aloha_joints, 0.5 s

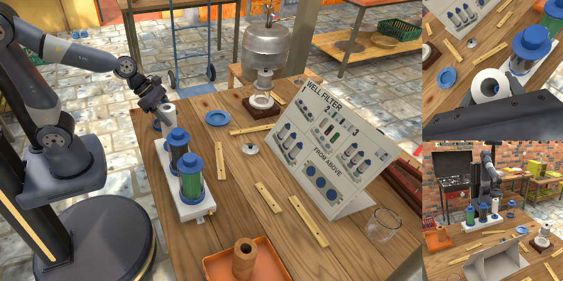R joints 6 2 113 -33 35 -129, 448 -107 186, 52 -36 -78, -57 -82 0, 57. Torso joints 405. Camera 293 -897 782, 27 70 -67, 93 -36 0
[0.099, 0.027, 1.969, -0.571, 0.604, -2.249, 0.52, 0.405]

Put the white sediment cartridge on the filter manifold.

[0.095, 0.059, 2.003, -0.631, 0.553, -2.177, 0.43, 0.405]
